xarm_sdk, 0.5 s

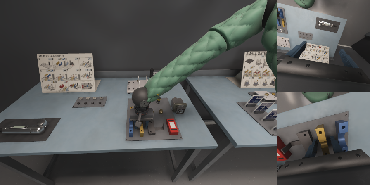R 499 -12 26, 0 0 -100, -4 100 0, 44. L 545 608 607, 0 0 -100, 0 100 0, 110. Base. Head 0 38. Camera 146 4 538, 79 0 -62, 0 -100 0
right.set_servo_cartesian([498.8, -12.3, 26.5, -179.9, 0.0, -178.0])
right.set_gripper_position(339)
left.set_servo_cartesian([544.6, 608.3, 607.3, -179.9, -0.1, -180.0])
left.set_gripper_position(850)
base.move(0.0, 0.0, 0.0)
head.move(-0.1, 37.7)

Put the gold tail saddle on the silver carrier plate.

right.set_servo_cartesian([498.6, -12.3, 26.3, -179.8, -0.1, -177.9])
right.set_gripper_position(4)
left.set_servo_cartesian([544.2, 609.0, 607.0, -179.9, -0.1, -180.0])
base.move(0.2, -0.1, 0.0)
